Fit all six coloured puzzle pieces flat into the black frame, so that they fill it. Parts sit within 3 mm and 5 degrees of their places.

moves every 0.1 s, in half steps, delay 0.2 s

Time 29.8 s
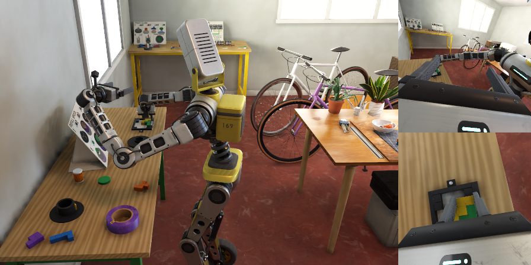C527 R416730758497583556600500505039e488672714 L414623613548507588588502452110e429670534

R500504500498500500508
hold
hold
R500492498 L494504498500500500460
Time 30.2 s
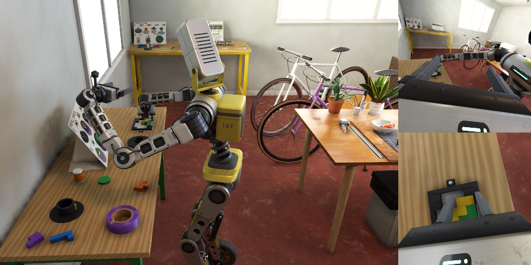C527 R416730758497583556600500505047e488672714 L414623613548507588588502452110e429670534

R500480494 L485508491500500500460
R502462478500498502500 L468520478498496500460
R503446454500496500500 L444532464496488502478
R505444430500488500513 L427542455494476504500
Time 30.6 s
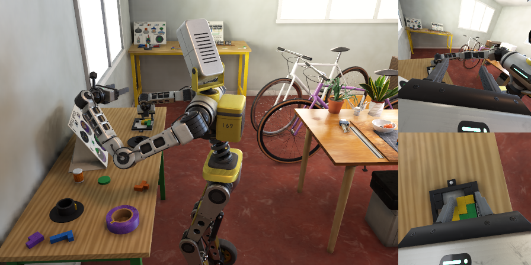C527 R416727757497583555600500506047e488671715 L412624611548507588588502452070e429670534

R505456408500476500500 L415548452492464503500
R505472398500466500500 L415548454488456503500
R503482396500456498500 L419544456486450503500
R505492398500450498500 L423544458486448501500
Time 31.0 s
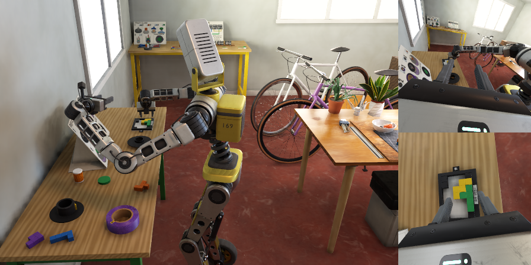C527 R417717740488583555598501519060e494669719 L395634601528513595596502472050e431670526

R503496400500448500500 L425542459484448501500
R503500402500446500500 L425540457484446499500
R503502402500446500500 L425540455484446497500
R503502400500446500500 L427542453486446495500
